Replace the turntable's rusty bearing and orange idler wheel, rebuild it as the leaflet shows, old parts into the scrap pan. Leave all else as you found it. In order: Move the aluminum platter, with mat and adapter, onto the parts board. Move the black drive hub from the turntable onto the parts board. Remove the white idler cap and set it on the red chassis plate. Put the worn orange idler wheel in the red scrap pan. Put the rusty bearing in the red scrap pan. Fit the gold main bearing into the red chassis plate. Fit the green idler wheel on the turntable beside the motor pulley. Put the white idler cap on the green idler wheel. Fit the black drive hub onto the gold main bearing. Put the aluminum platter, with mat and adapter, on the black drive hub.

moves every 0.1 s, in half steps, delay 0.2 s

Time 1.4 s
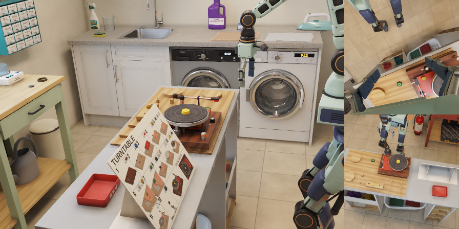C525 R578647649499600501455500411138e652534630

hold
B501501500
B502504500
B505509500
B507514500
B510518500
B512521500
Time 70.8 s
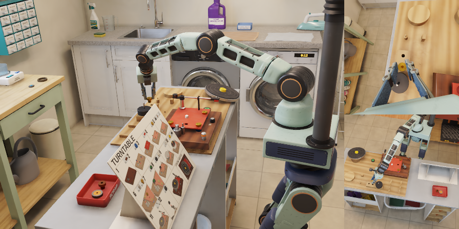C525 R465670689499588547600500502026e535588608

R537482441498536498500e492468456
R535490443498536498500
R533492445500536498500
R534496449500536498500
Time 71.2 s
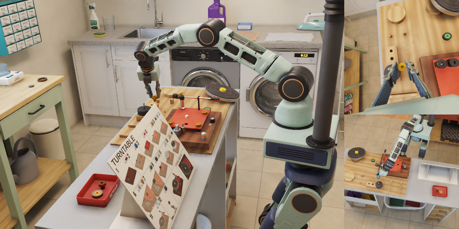C525 R472666678510588546598501478026e535580600

R534498449500536498500
R532498449500536498500
R532498447500536498500
R532500449500536498500
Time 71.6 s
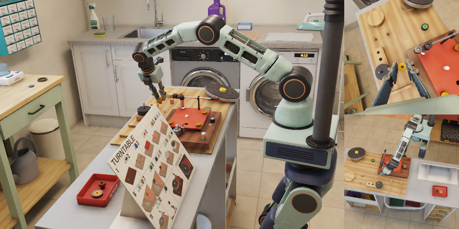C525 R479665666522588542588501453026e534575593

R532502449498536498500
R532502449498536498500
R532502447500536498500
R531504445500536498500
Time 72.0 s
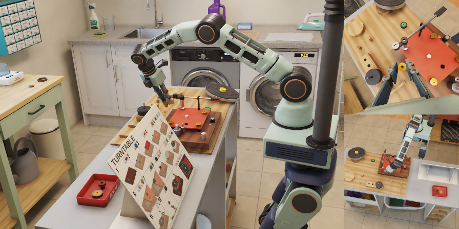C525 R486665655532588534572500431026e534573589

R533504445500536500500
R535506441500536500500
R539508436500536498500
R540512432498534498500
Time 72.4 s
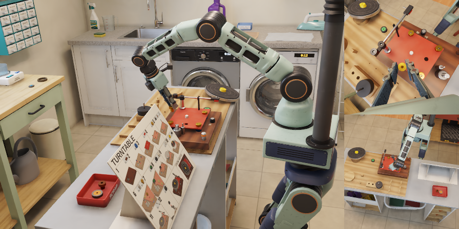C525 R493666643540588524551501414026e534571585

R542516430498532498500
R535518443500524500500
R521516462500516500500
R510510481
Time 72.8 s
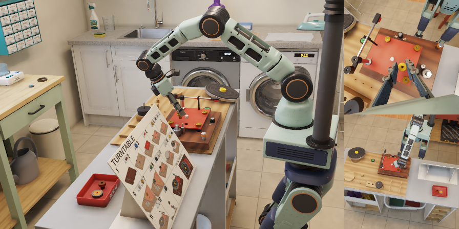C525 R502669628545588514528500404026e536566580

hold
R500500500
hold
hold
R504502502
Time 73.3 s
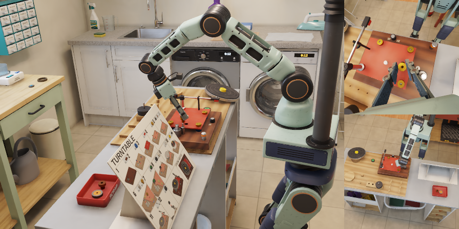C525 R504671625546588511523500403026e537565579

R508502501
R508502501
R508502503
R510502503
R510502501
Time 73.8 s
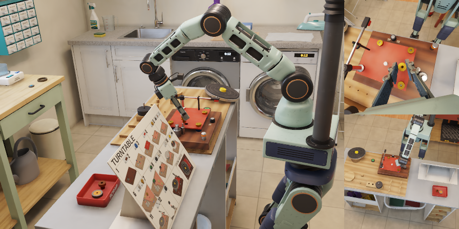C525 R505672625546588511523500403026e537564579

R506504499
R502508500
R500510500
R500510500
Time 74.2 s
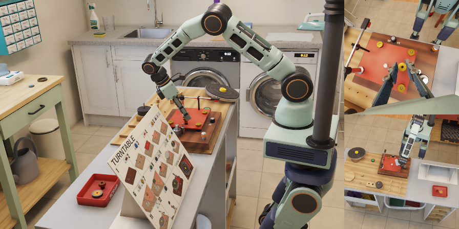C525 R507672625546588511523500403026e538563579

R500510500
R500510500
R500510500
R500510500
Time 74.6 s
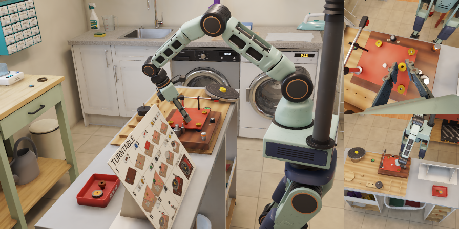C525 R507675625546588511523500403026e537565579

R500510500
R498510500
hold
R500502500
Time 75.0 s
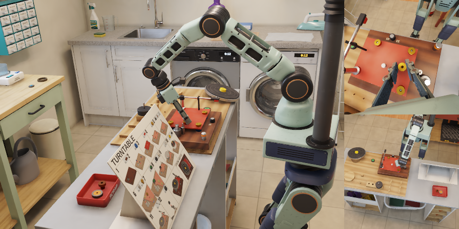C525 R507677625546588511523500403026e536566579

hold
hold
R500500500500500500514
R500500500500500500513
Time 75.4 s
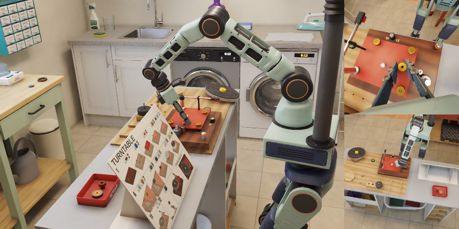C525 R507678625546588511523500403026e536566580

hold
hold
R500492500
R500480500
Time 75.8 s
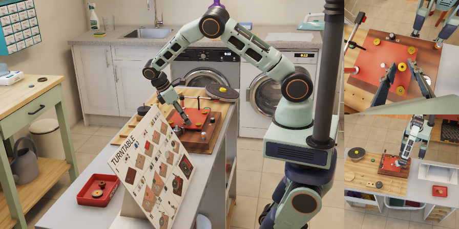C525 R507678625546588511523500403039e536566579

R503462510500500502517
R510442527498500504500
R522434550497500508500
R530438570497500510500
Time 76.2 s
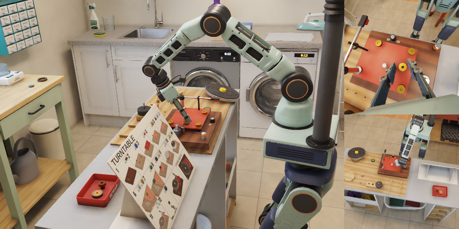C525 R507674626545589511523500403041e538564579

R535446585497500512500
R536456591495500514500
R540464597496502518500e539482539
R541472599496502518500
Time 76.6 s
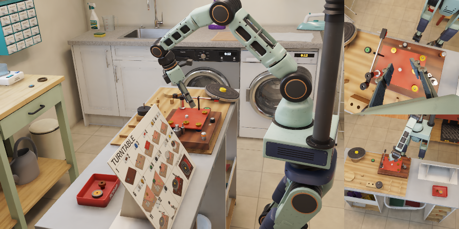C525 R514659643537593509524500403056e550555587

R541482599498500518500
R543496603498500518500
R543510601496500518500
R540526595496500518500
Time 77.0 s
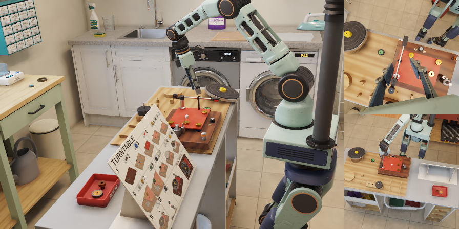C525 R524654664524597505523500403056e557554598

R536546587498500518500
R533566578498500518500
R523584558497500516500
R518598541499500514500
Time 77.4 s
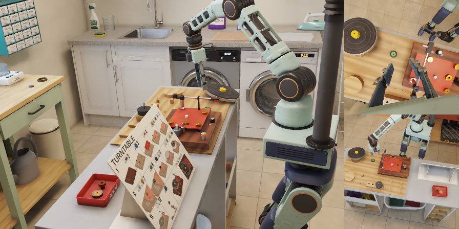C525 R531659683512599502523499403056e562558609

R508590521501500510500
R503568508501500508500
R500542500
hold
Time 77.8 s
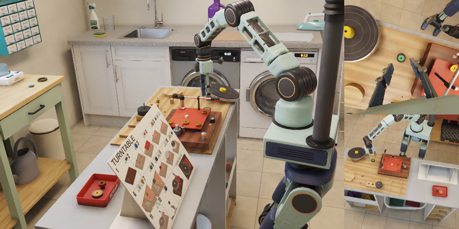C525 R536678693502600500523499403057e564568621

R498504498
hold
R500500500
R500506500
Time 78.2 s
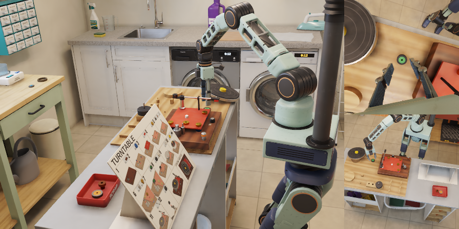C525 R536684693500600500523500403056e565569623

R502520498
R502532498
R502534500
R502532498
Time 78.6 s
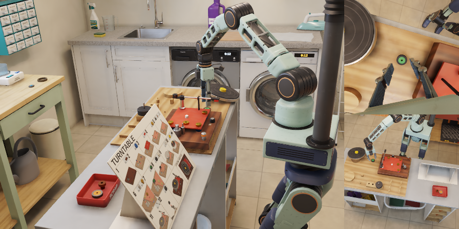C525 R536687693500600500523500403056e564571624

R502524498
R500514500
R500510502
R500506502
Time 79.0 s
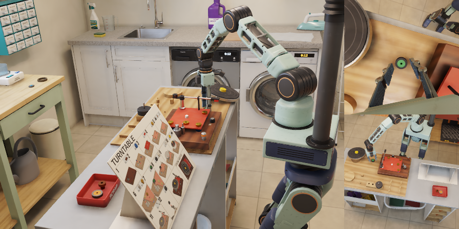C525 R536693692500600500523500403056e564574626

hold
hold
R500500500500500500470
R500500500
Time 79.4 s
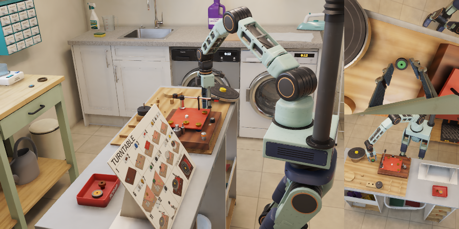C525 R536694693500600500523500403056e563574626

hold
hold
hold
hold
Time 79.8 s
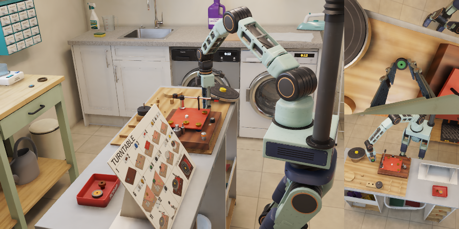C525 R536694693500600500523500403039e563574626

hold
hold
R500492500
R500482500
R500462498
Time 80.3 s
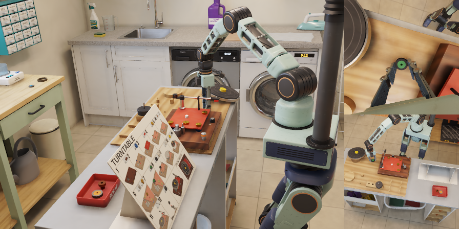C525 R536694693500600500523500403038e563574626

R498442496
R495420488e503458468
R490406479
R485404463
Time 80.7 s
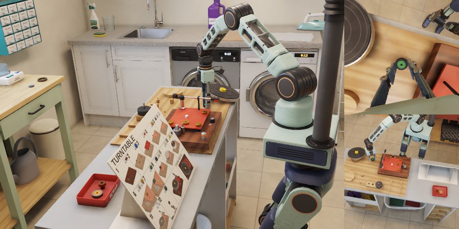C525 R536684692500600500523500403038e565567621

R480408452
R475420438
R470434426
R465450417
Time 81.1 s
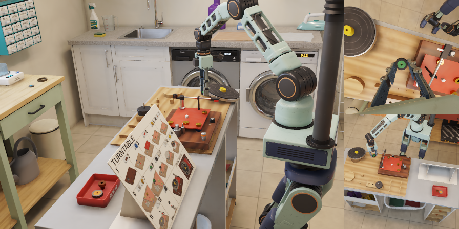C525 R533665685500600501523501403038e567557613

R462462409
R462476405
R462486403
R459496401
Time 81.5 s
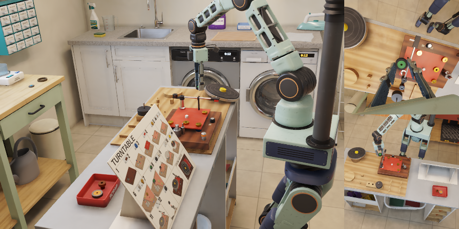C525 R526653667500600501523501403038e569547599

R459504401
R462512403
R462520403
R462528405
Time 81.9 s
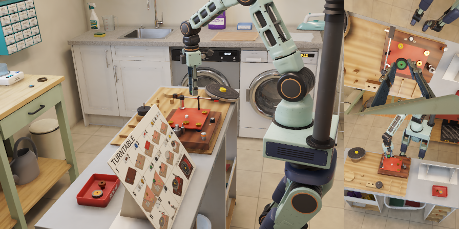C525 R517652645500600501523501403038e570542588

R464534409
R466544413
R469552424
R479550446
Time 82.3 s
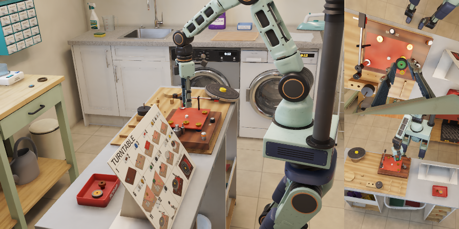C525 R508658624500600500523500403038e568541581

R489540471
R497522488
R500506498500500500500
R500500500
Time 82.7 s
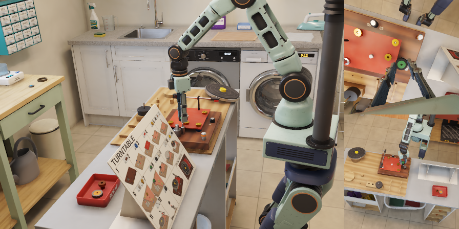C525 R503669612500600500523500403038e562543579

hold
hold
R500502502
R500506502
R500508500
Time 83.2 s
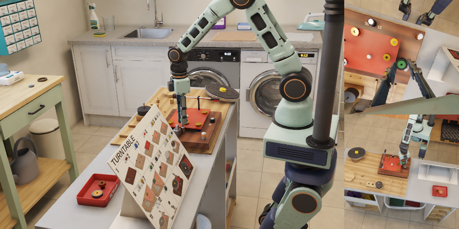C525 R503669612500600500523500403038e562543579

R500510500
R500510500
R500510500
R500500500
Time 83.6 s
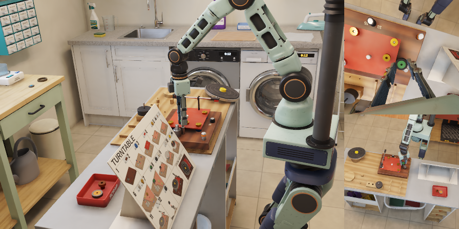C525 R503671612500600500523500403038e561544579

hold
hold
hold
hold
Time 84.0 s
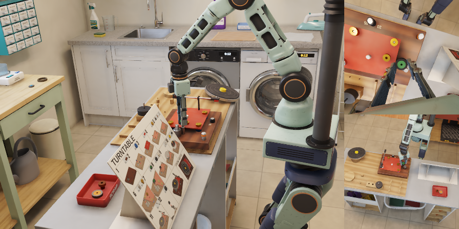C525 R503671612500600500523500403038e561544579

hold
R500498500
R500494500
hold
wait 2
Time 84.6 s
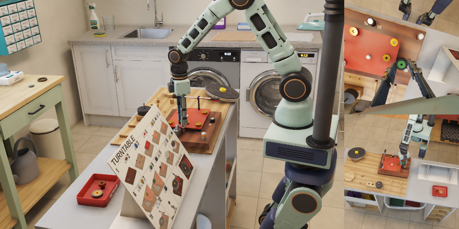C525 R503671612500600500523500403038e561544579

hold
R502500500
hold
R502504502
R500508502
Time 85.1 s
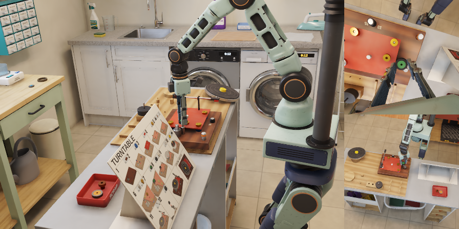C525 R503670612500600500523500403038e561544579

R500510500
R500500500
hold
hold
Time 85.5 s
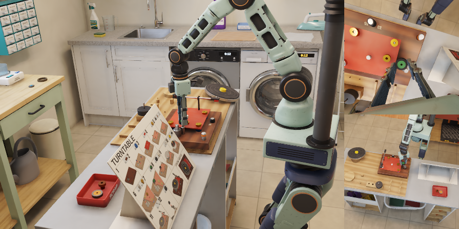C525 R504671612500600500523500403038e561544579

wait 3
R500498500
R500494500
hold
hold
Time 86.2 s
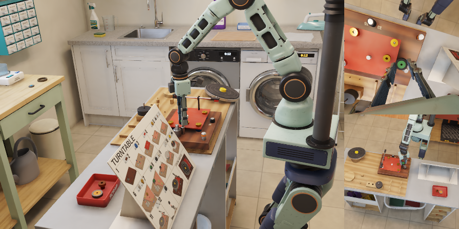C525 R504671612500600500523500403038e561544579

hold
hold
R498500498
R494500499
R496504498
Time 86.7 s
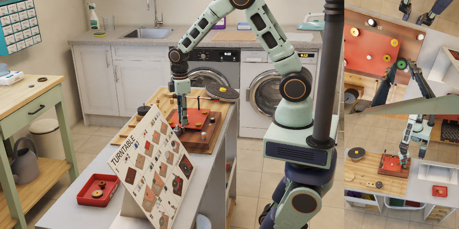C525 R504670612500600500523500403038e562544579

R500508500
R500510500
R500510500
R500512500
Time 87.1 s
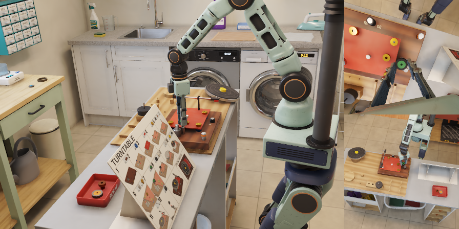C525 R503671612500600500523500403038e561544579

R500510500
R500508500
R502508500
R502510500
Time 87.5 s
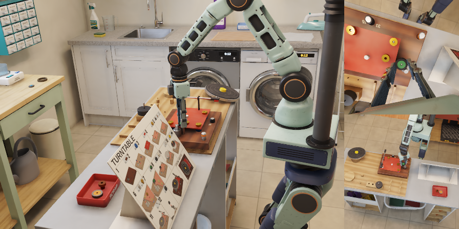C525 R503674612500600500523500403038e560545580

R500510500
hold
hold
hold
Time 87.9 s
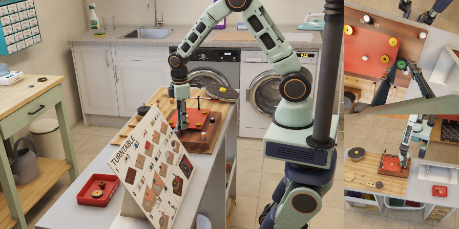C525 R503676612500600500523500403038e559546580

R500500502500500500519
hold
hold
hold
hold
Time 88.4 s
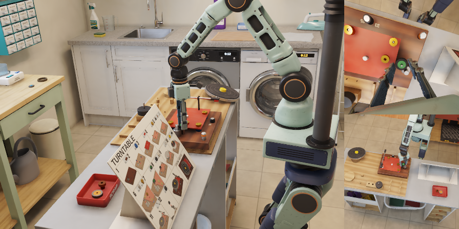C525 R503676612500600500523500403057e559546581

hold
R500488498
R500464498
R501454510500500500475
R507464530
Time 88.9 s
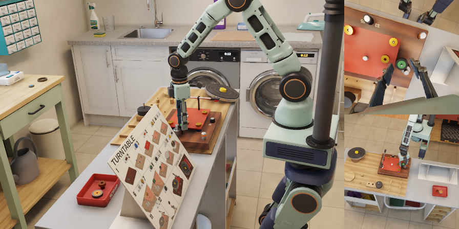C525 R503675612500600500523500403057e559545580

R511474555
R513484581
R516492595
R518502597
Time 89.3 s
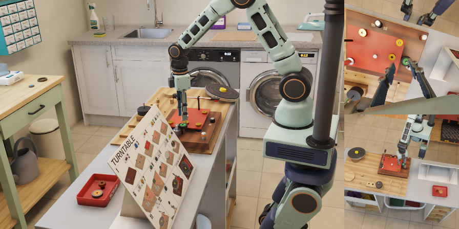C525 R504666618500600500523500403038e563543581

R515510581
R511516553
R507516530
hold
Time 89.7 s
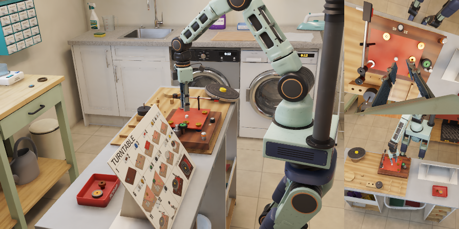C525 R508667639501600500523499403032e561548592

R500502502
hold
hold
R500514498
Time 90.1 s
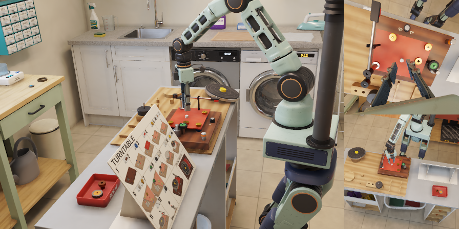C525 R509668642500600500523500403032e561549593

R500528498
R498536498
R498532500
R500528500
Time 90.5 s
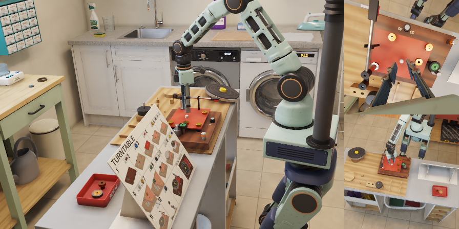C525 R509672642501600500523500403032e559550594

R500520500
R500512500
R500506500
hold
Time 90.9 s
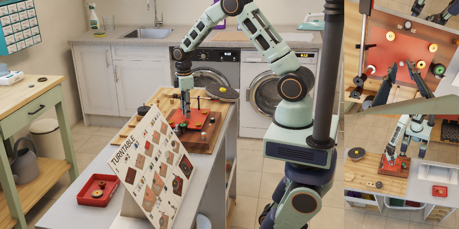C525 R508677642501600500523500403032e558552595

hold
R500500500500500500468
hold
hold
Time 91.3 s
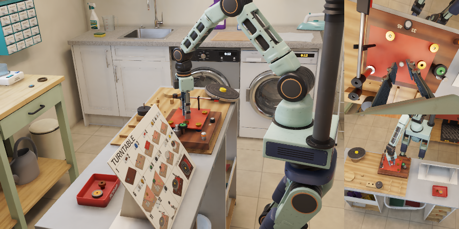C525 R508678642500600500523500403032e557552595

hold
hold
hold
hold
